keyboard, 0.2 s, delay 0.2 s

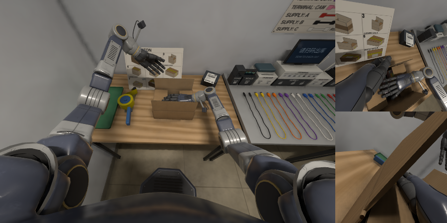R 57 626 447, -46 89 2, -89 -46 2, 30, tips 56 104 75, 27 143 97, 4 153 101, -17 144 98, -40 123 85. L -38 372 503, 65 45 -61, -26 -62 -74, 30, tips 55 -104 74, 26 -144 97, 4 -153 102, -18 -145 97, -40 -123 85. Base. Head 3 56. Camera 1434, 0 83 56, 100 0 0

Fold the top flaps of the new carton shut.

R> d1 f4 s1 x1 thumb 0 0 -1 ring -1 0 0 L> d10 f21 w1 i2 e4
